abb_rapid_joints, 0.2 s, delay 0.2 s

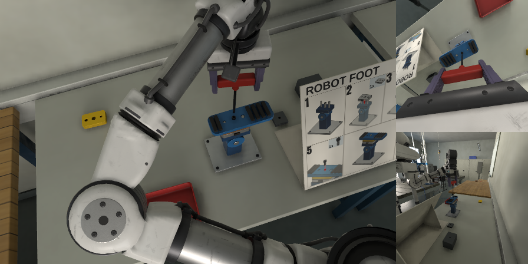R joints -46 106 64 111 -115 -107 140, 630 -95 298, 0 0 -100, 55 84 0, 75. Torso joints 605. Base. Camera 330 163 785, 45 -23 -86, -57 -82 -8
MoveAbsJ [-45.5,106.2,63.8,111.2,-115.5,-107.1,139.9], vmax, fine, tool0;
g_MoveTo 75.5;
Set_torso [604.7];
Set_base [0.0,0.0,0.0];

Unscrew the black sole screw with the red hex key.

MoveAbsJ [-45.9,105.0,65.8,113.0,-113.9,-105.2,139.6], vmax, fine, tool0;
g_MoveTo 65.6;
Set_torso [606.0];
Set_base [0.1,0.0,0.0];
